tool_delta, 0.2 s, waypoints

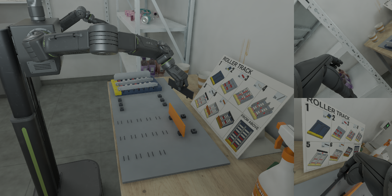R 160 394 865, 15 97 17, 77 -1 -64, 0, tips -2 41 98, 17 32 100, 7 46 105, -8 36 47, -18 35 42. L -301 260 1518, 30 95 9, -91 31 -27, 81, tips 13 10 103, 18 -89 104, 3 -90 105, -11 -90 102, -24 -88 86. Base. Camera 541, 0 46 89, 100 0 0

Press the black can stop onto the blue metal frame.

R467551495494505521500t519526485i499494496m496481488r500500500l500500500 L500500500t500500500 B500500500
